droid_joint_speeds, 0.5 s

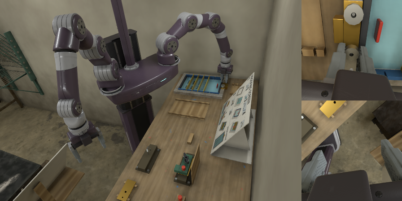R joints 43 24 7 115 0 34 -43, 322 -432 297, 0 0 -100, 0 -100 0, 94. L joints 80 59 31 68 -2 22 -146, 131 613 50, -1 0 -100, -92 -39 1, 23. Torso joints 892. Base. Camera 956 -470 904, -71 39 -59, 57 81 -15

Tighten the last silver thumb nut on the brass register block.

[0.00, 0.00, 0.00, 0.00, 0.00, 0.00, 0.00, 0.00, 0.00, 0.00, 0.00, -0.01, 0.00, 0.01, 0.22, 0.60, 0.000, 0.000, 0.000, 0.000]
